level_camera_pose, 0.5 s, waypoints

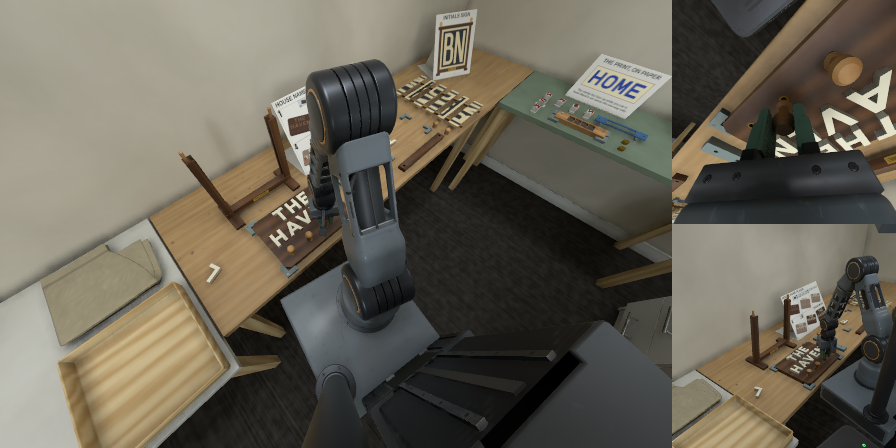R -38 674 409, 0 100 0, -98 0 -19, 24. Base. Head -31 60. Camera 1497, 0 87 50, 100 0 0
R491668352500600500402500481024 B500500500 E500500

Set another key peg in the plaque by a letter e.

R491670353500600500402500481000
